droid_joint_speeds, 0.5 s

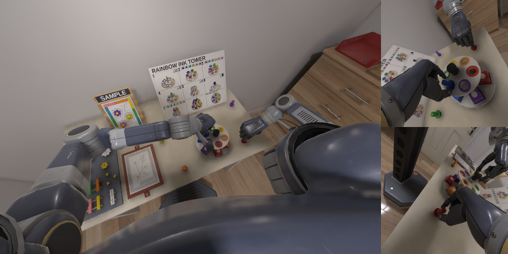R joints 96 70 -108 85 110 -83 -111, 291 -375 44, -1 6 -100, -12 99 6, 5, tips 15 31 125, 16 59 127, 6 43 74, -10 40 66, -22 40 59. L joints 6 60 -92 102 32 -59 41, 349 -167 121, 7 -9 -99, -48 87 -12, 18, tips 15 -24 125, 15 -70 126, 7 -44 69, -10 -42 62, -21 -39 57. Torso joints 611. Base. Head -15 60. Camera 97 -20 656, 48 -13 -87, -26 -96 0

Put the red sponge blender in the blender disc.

[0.00, 0.00, 0.00, 0.01, 0.00, 0.00, 0.01, 1.00, 0.002, 0.015, -0.007, 0.003, -0.015, -0.008, 0.000, 0.000, -0.008, 0.000, 0.001, -0.008, 0.001, 0.000, -0.005, 0.20, 0.16, 0.03, -0.09, 0.49, 0.22, -0.53, 0.81, 0.000, 0.000, 0.000, 0.000, 0.000, 0.000, 0.001, 0.000, 0.005, 0.000, 0.002, 0.003, -0.001, -0.002, 0.002, 0.000, 0.000, 0.000, 0.000, 0.00, 0.00]
